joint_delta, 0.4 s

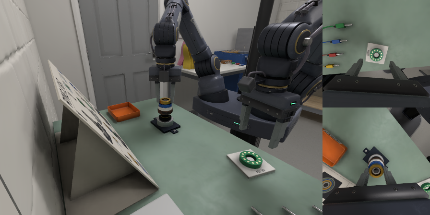R joints -5 30 19 95 -30 67 -3, 464 -117 994, 1 1 -100, -63 78 0, 41. L joints -10 22 -3 102 -22 61 -2, 442 203 983, -1 0 -100, -35 -94 0, 79. Torso joints 505. Base. Camera 875 302 1223, -62 -67 -41, -73 68 0

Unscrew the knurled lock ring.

R552513573495467522140495 B500500500
